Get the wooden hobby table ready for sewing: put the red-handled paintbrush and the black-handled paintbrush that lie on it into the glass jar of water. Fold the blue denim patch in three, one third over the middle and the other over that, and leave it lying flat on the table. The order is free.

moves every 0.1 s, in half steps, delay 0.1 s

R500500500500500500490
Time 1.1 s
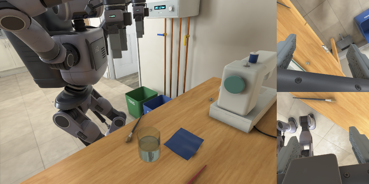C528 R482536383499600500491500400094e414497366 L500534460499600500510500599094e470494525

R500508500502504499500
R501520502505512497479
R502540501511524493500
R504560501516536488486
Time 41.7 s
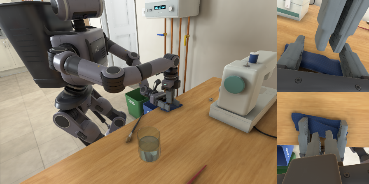C528 R532614428500600500443500418012e472561387 L537618421563505422423489437066e483579524

R494528506499478502500
R501522498
R506514494
R507506492
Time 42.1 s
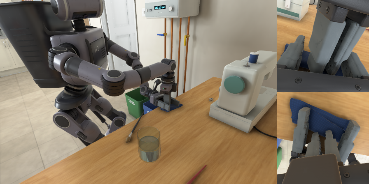C528 R530620431500600500458499409012e472564388 L537618421563505422423489437066e483579524

R507502492
R509502490
R509504490
R507508490
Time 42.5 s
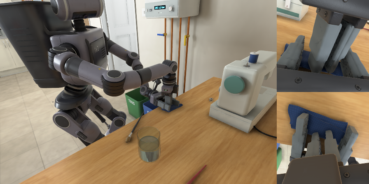C528 R531621429500600500457499410012e472564388 L537618421563505422423489437066e483579524

R504512493
R504516495
R503514497500500500500
R501514496
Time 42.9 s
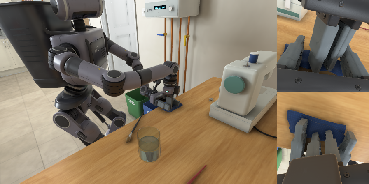C528 R532622428500600500458500409012e472564388 L536617421563505422423488437066e483579524

R501514496
hold
L500510500499500502500
L499500502505500497500
L497490503511500491509
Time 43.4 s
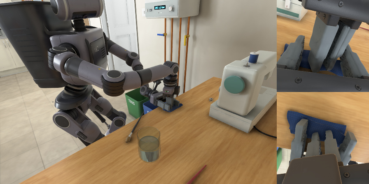C528 R532622428500600500458500409012e472564388 L536617421563504422423489437066e483580524

L494486513512500487500
L491490522510500486514
L491500524509500490500e514486523
L490504518507500492500
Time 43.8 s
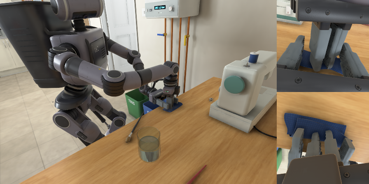C528 R532622427500600500458500409012e472564388 L535615424563505423423501437075e485577528

L495508509
L499512502
L507508496
L514504490
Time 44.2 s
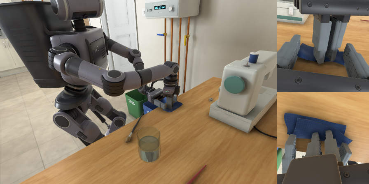C528 R532622427500600500458500409012e472564388 L534616427564505423423506437080e486576530

L516502488
L516502488
L516500488
L512502487
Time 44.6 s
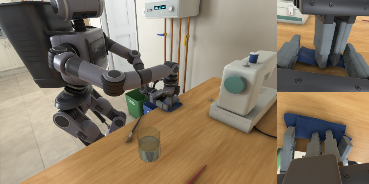C528 R532622427500600500458500409012e472564388 L537617425564505423423506437080e485577527

L509506492
L505510497
L502512501
L500512500
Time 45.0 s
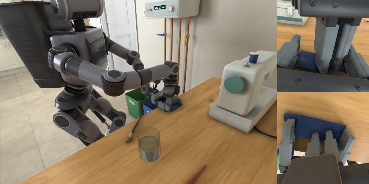C528 R532622427500600500458500409012e472564388 L538618423563505423423506437080e484578524

L500510500
hold
hold
R501504496 L500500500
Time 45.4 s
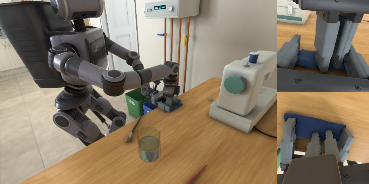C528 R532622427500600500458500409012e472564388 L538618423564504423423505437080e483578524

R501492496 L499492502502500501500
R501480498 L499486502499500502500
R500468500 L499482502
R501464496 L499484502497500503500
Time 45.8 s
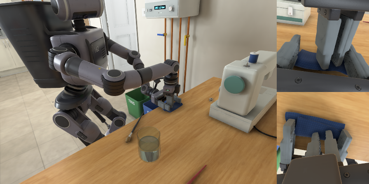C528 R533619427500600500458500409012e472563388 L538616423563505423423504437080e484577525

R504462495 L499486502
R503470497 L499490502497500503500
R503480497 L499494502497500503500
R502490499 L499498502
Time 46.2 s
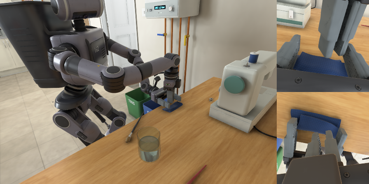C528 R533612426500600500457500409012e472559387 L538614424563505423423501436080e486576527

hold
hold
hold
R507498492500516500500 L485498514500500500490
R513494483500532500500 L467496527500500500460
